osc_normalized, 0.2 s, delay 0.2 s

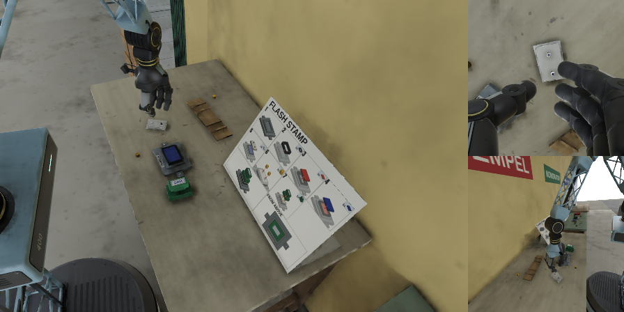R 439 485 903, 0 0 -100, 58 81 0, 24, tips 0 -25 176, 30 23 178, 0 22 178, -30 23 178. Base. Camera 423 -394 1616, 24 62 -75, 96 -28 8

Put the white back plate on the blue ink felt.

[-0.004, 0.021, -0.081, -0.010, 0.003, 0.130, 0.62, 0.000, 0.000, 0.000, 0.000, 0.000, 0.000, 0.000, 0.000, 0.000, 0.000, 0.000, 0.000, 0.000, 0.000, 0.000]
